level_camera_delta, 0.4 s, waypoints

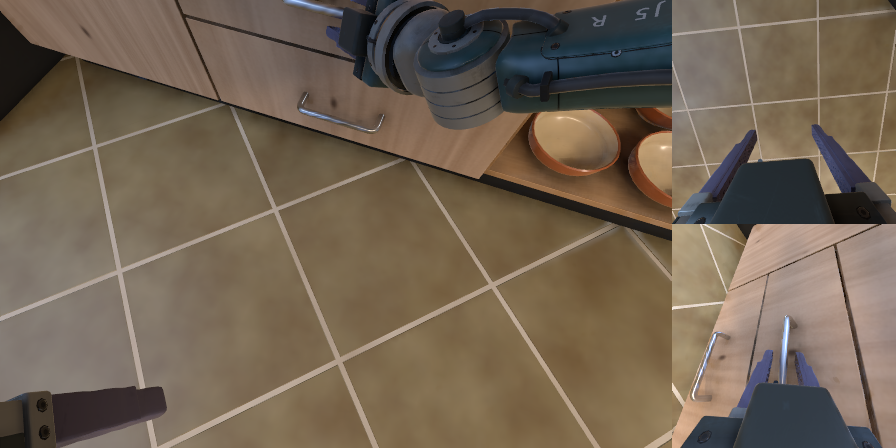R 4 255 378, -38 38 85, 17 -87 47, 32. L -158 230 -41, 0 100 0, 91 0 41, 80. Camera 638, 0 92 39, 100 0 0

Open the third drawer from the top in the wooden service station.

R500501503499500500468 L500500500
